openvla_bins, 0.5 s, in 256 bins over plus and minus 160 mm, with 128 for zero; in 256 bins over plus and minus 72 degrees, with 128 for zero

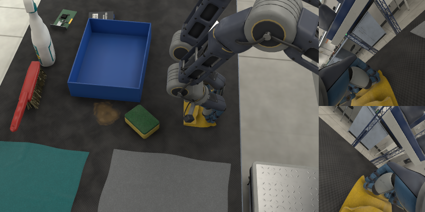R 175 -42 1199, 2 60 80, 94 27 -22, 0, tips 12 29 104, 17 40 105, 3 40 104, -10 38 102. L 166 41 1138, 2 59 80, -99 11 -6, 0, tips 13 -30 103, 17 -36 103, 3 -36 105, -11 -38 102. Camera 953, 1 -59 -80

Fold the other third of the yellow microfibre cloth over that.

109 117 119 127 133 124 1 128 128 128 128 128 128 128 128 128 128 128 128 109 119 117 127 133 124 0 128 128 128 128 128 128 128 128 128 128 128 128
